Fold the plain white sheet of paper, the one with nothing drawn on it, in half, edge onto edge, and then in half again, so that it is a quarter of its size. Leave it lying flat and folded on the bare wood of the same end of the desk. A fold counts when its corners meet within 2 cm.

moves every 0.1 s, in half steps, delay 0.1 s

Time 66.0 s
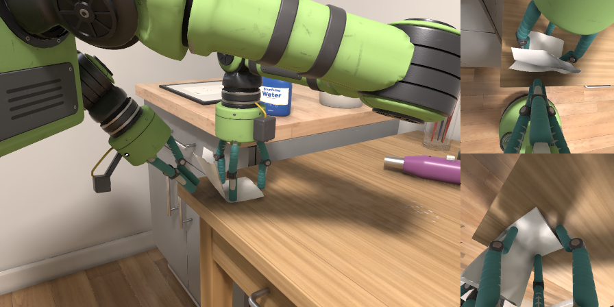C519 R506569401500600500596500527071e547512344 L485565395561577519570459441002e405503435

L511494502519528506500
hold
hold
L503500500503504500500
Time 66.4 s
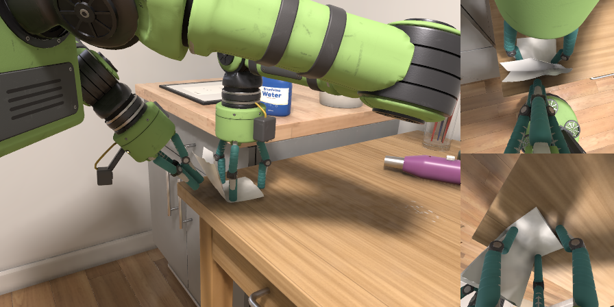C519 R506569401500600500596500527071e547512344 L487564396562577518561468428002e407499435

hold
hold
hold
hold
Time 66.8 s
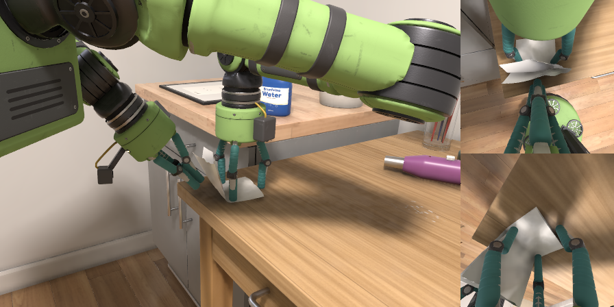C519 R506569401500600500596500527071e547512344 L487564396562576518560468427002e407499435

hold
L504502502
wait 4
R504496499 L502500499
R506484498 L505498497500498500500
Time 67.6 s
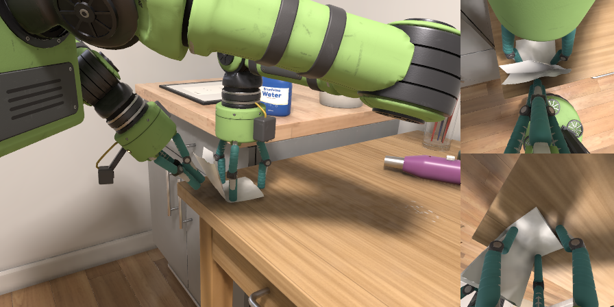C519 R506569401500600500596500527071e547512344 L487564396562576518560468427002e407499435

R508466501 L507496495500496500500
R512452504500498500496 L505492494
R527452510500496500500 L503492493500496500500
R544462518500492500496 L504492495500496500500
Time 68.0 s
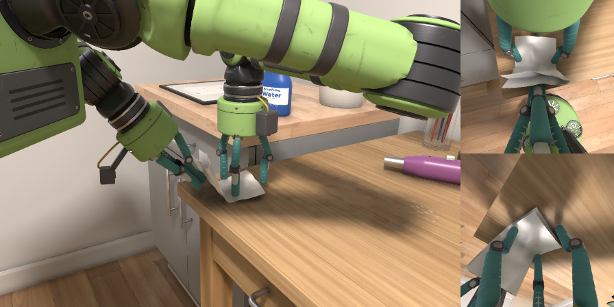C519 R507565401500600500596500527066e547510344 L488564395562577519561468428002e408499434

R554480521 L505494494
R554496521 L505494494500496500500
R536504514
R522504507
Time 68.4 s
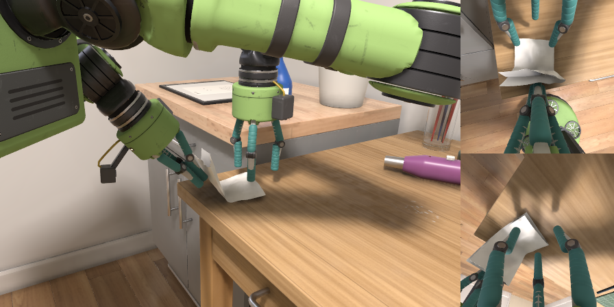C519 R514561404500600500595500530063e548507343 L489563394561577520562468429002e409498433

hold
hold
hold
hold
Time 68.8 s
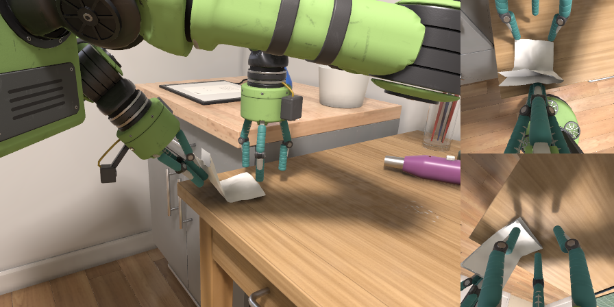C519 R517562405500600500595500530063e548507342 L489562394561576520563468429002e410498433

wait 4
R501514502
R504528502
R504540502
R503544500
R502536499
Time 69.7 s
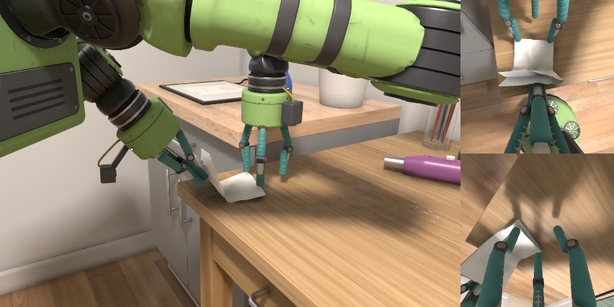C519 R517566405500600500595500530063e548508342 L489563394561576520563468429002e410498433

R502528499
L507500503
L513498505
L522496507
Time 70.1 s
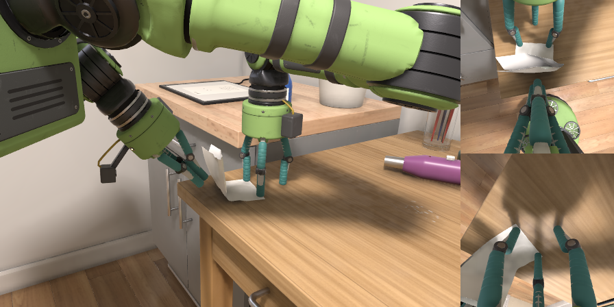C519 R517569405500600500595500530064e548509342 L489562394561576520563468429002e410498433

L525492507
L526490509
L527490510
L529494509
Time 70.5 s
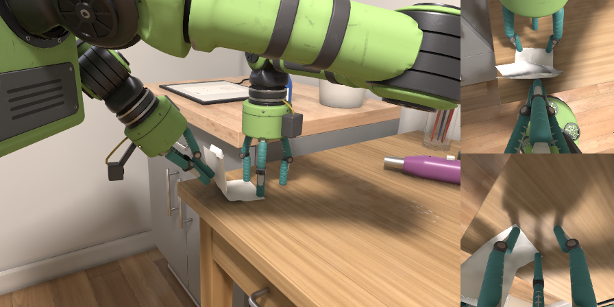C519 R517569405500600500595500530064e548509342 L492562395561576520563468429002e411498432

L531498510
R500508500 L529502509
L527506510
L523510508
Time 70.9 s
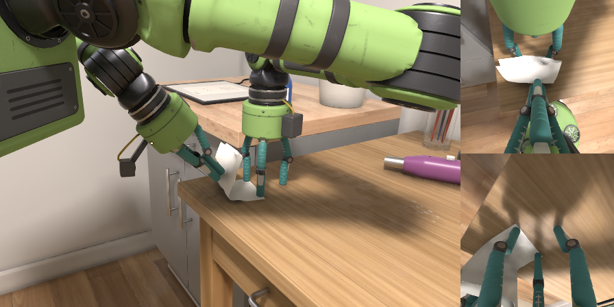C519 R517569405500600500595500530064e548509342 L496561396561576520563468429002e413497431

L522512507
hold
hold
hold
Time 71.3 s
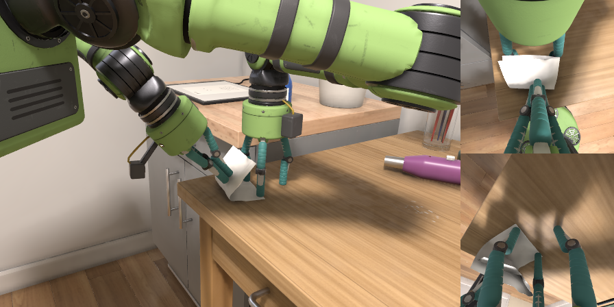C519 R517569405500600500595500530064e548509342 L499562397561576520563468429002e414498430

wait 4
L503502500
hold
hold
hold
L501500502
hold
L500504500
L500508500
L499512498
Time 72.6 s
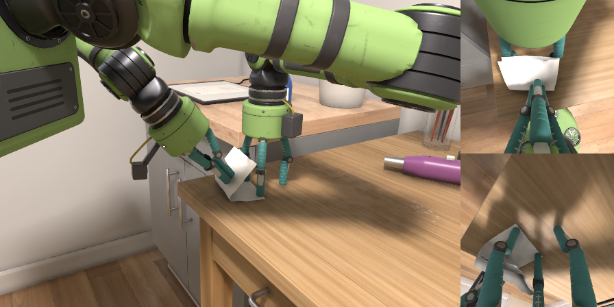C519 R517569405500600500595500530064e548509342 L500563397561576520563468429002e414498430

R503508500 L499514498
R508500501 L499512498
R516492506 L500510500
R529484509 L503510500
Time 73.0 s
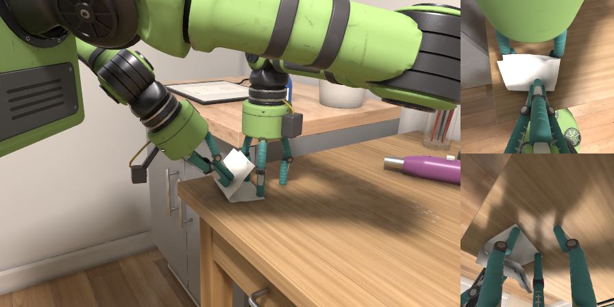C519 R517569405500600499595500530064e548509342 L499564397561576520563468429002e414499430

R538476512 L506510501
R537474511 L503510500
R530476508 L503510500
R519484506
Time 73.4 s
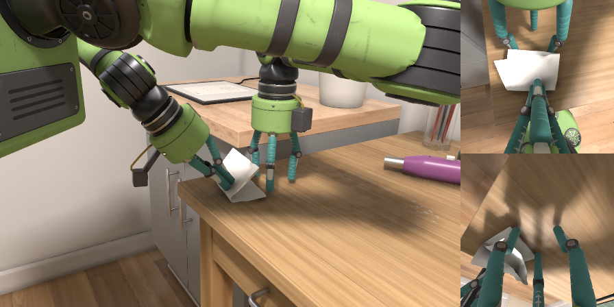C519 R522566406500600500595500530063e548507342 L500566397561576520563468429002e415500429

hold
L501504502
hold
hold
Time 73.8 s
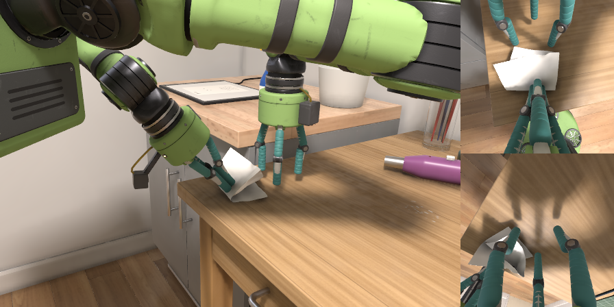C519 R524564407500600500595500530063e548506342 L500566397561576520563468429002e415501429

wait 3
R500474500
R497446500500500500497
R482420495
R462414488500500500496
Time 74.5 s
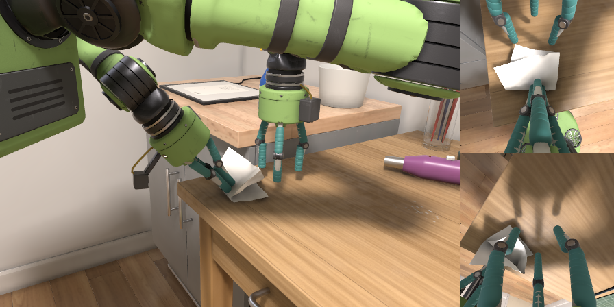C519 R524562407500600500595500530063e548505342 L500566397561576520563468429002e415501429

R439428479
R424450475
R420478473
R424502475
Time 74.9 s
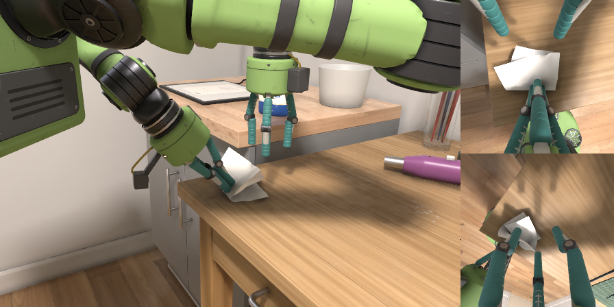C519 R517550405500600500595500530059e548504343 L500566397561576520563468429002e415501429

R443524481
R465538488
R493540497
R513534505
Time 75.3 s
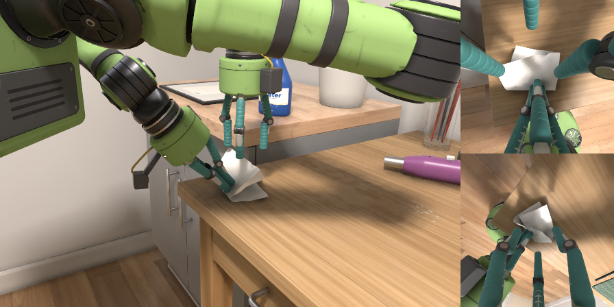C519 R507551402501600500595499530059e548507346 L500566397561576520563468429002e415501429

R527528510
R532526511
R534528510
R533530509
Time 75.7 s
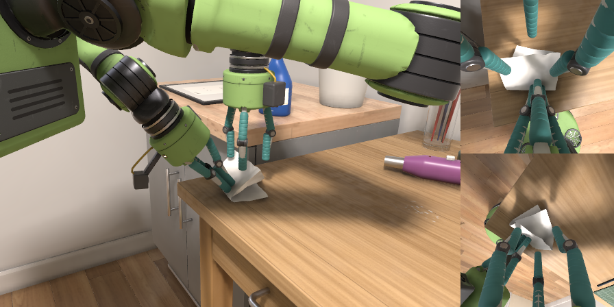C519 R510556403500600500595500530059e548508345 L500566397561576520563468429002e415501429

R527534508
R525538507
R519540506
R515538504
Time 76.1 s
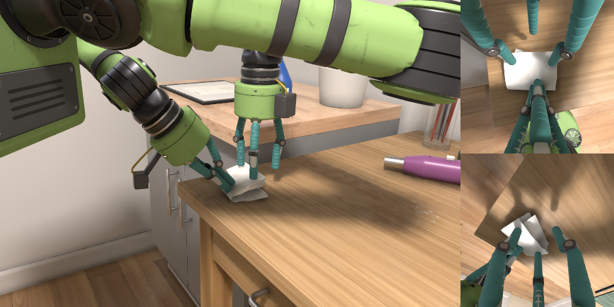C519 R514561404500600500595500530059e548507343 L500566397561576520563468429002e415501429

R508528501
hold
hold
hold
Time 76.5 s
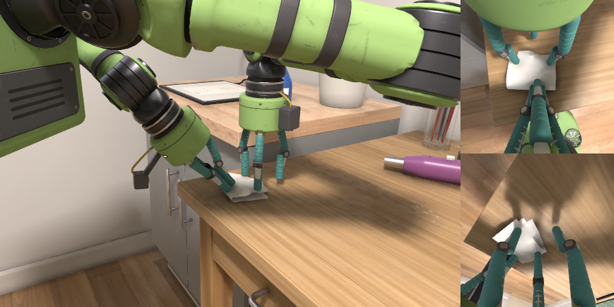C519 R516566404500600500595500530059e548508342 L500566397561576520563468429002e415501429

hold
L498494497498504501500
L497486495498506504500
L499482488497508510500
L505480479496510515500
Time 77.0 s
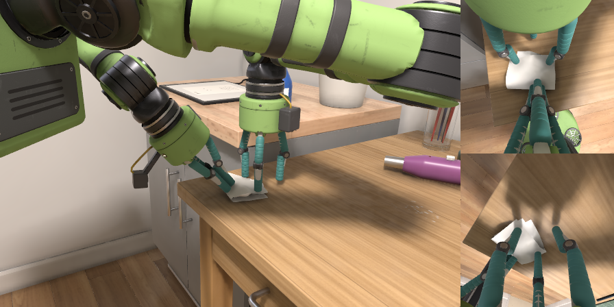C519 R516566404500600500595500530059e548508342 L500566397561577519562468429002e415500430

L514488471495510521500
L517496466493508522500
L516500474
L510502483497504510500
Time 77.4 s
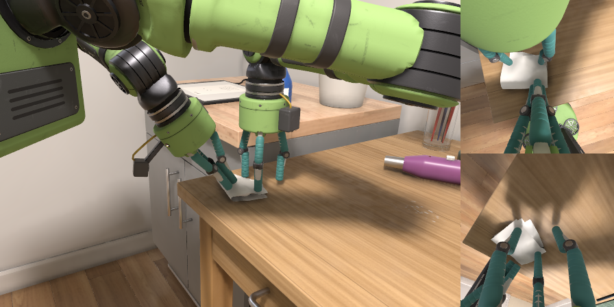C519 R516566404500600500595500530059e548508342 L501564393554583514562473426002e419496426

hold
hold
hold
L500500500
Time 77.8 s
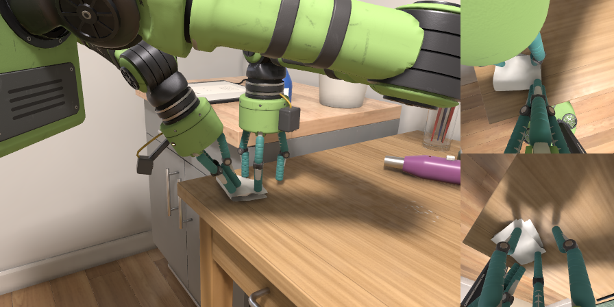C519 R516566404500600500595500530059e548508342 L502564391552585512561474426002e420496426

hold
hold
L498500501
L497500500
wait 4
L503508500e500514500
L506516501e499528498
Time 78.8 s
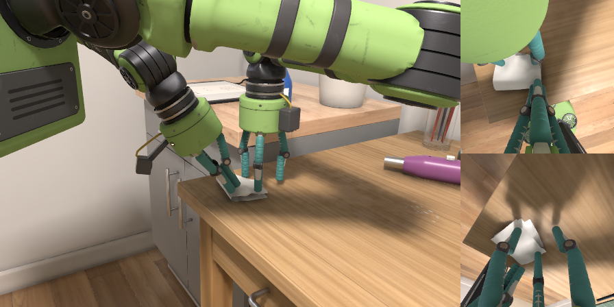C519 R516566404500600500595500530059e548508342 L502564391552585512561474426002e420495426

L503520500e496534501
R501500502 L502518499e494538499
L497520500e494526502
L497518500e496520501
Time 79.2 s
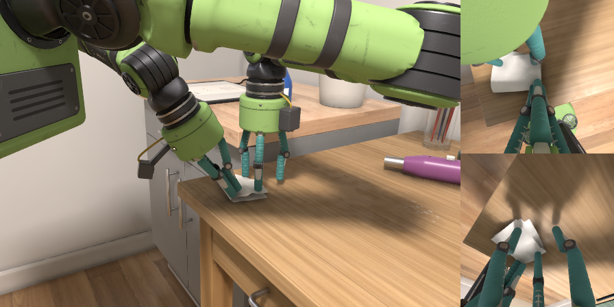C519 R516566404500600500595500530059e548508342 L502566391552585512561473426002e419500426

L497518500
hold
L501510502
hold
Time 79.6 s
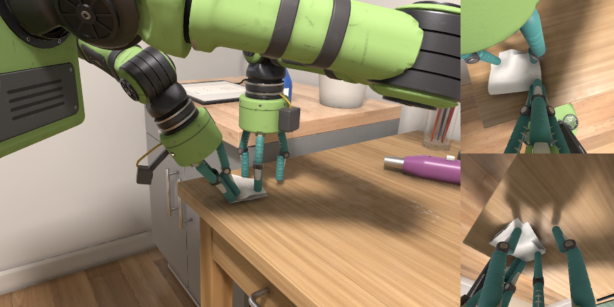C519 R516566404500600500595500530059e548508342 L502568391552585513561473426002e419502426

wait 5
R501502502
hold
hold
R501490502
R501478502
